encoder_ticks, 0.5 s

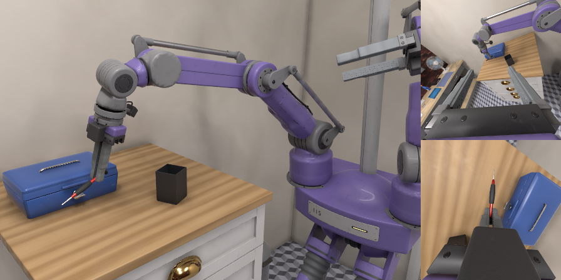R joints 7 43 72 -11 70 -20, 658 -301 111, 17 -22 -96, 27 -93 26, 6. L joints 32 -18 76 76 92 54, 359 135 375, 43 -84 -31, -86 -28 -43, 80. Torso joints 271. Camera 1019 468 458, -65 -69 -31, -73 69 0
2123,2534,2869,1922,2850,1815,6,2410,1845,2910,2910,3098,2668,80,271

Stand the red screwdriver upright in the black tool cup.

2081,2517,2814,1794,2938,1690,0,2410,1845,2910,2910,3098,2668,80,271
